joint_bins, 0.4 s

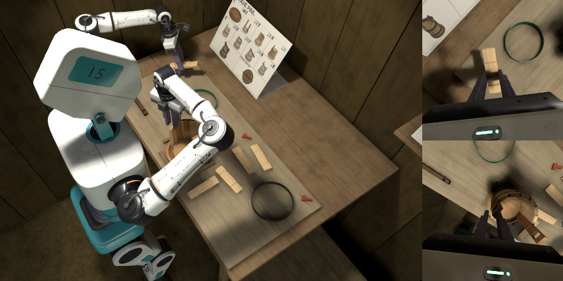R joints 115 0 -95 97 -65 83 68, 325 79 168, -1 0 -100, 45 -90 0, 24. L joints 112 60 -116 78 -69 74 -24, 542 390 109, 14 -20 -97, -62 -78 7, 32. Torso joints 381. Base. Camera 2 -705 1299, 30 47 -83, 84 -54 0

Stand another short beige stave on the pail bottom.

142 129 144 112 143 149 119 59 137 143 139 162 143 106 104 0 127 128 128 128
